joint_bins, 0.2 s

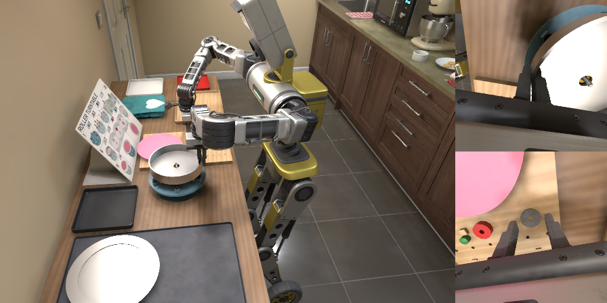R joints 95 70 -117 125 -102 71 -115, 333 -281 46, 0 0 -100, -14 -99 0, 44. L joints 105 18 -111 116 -85 70 -3, 332 25 110, 1 0 -100, 99 -14 1, 4. Torso joints 448. Base. Camera 506 1025 921, -21 -77 -60, -96 26 0

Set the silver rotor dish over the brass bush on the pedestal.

128 128 128 128 128 128 128 102 127 128 127 127 127 127 128 0 128 128 128 128
